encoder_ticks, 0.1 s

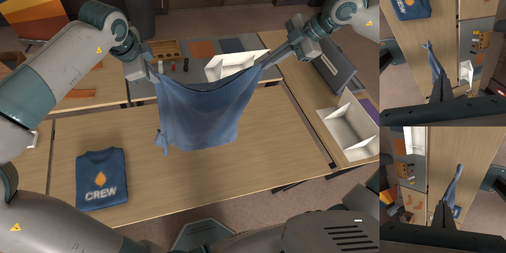R joints 146 39 -123 93 -45 70 -51, 612 -188 769, 25 35 -90, -96 -1 -27, 3. L joints 145 40 -121 93 -46 72 -49, 612 195 769, 25 -35 -90, 96 1 27, 3. Torso joints 936. Base. Camera 158 228 1253, 47 -18 -86, -23 -97 7
3706,2495,649,3107,1541,2848,1471,3,3694,2509,671,3106,1525,2863,1487,3,936,0,0,2048

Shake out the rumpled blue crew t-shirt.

3707,2501,649,3108,1539,2851,1468,0,3695,2516,670,3105,1524,2868,1482,3,936,0,0,2048
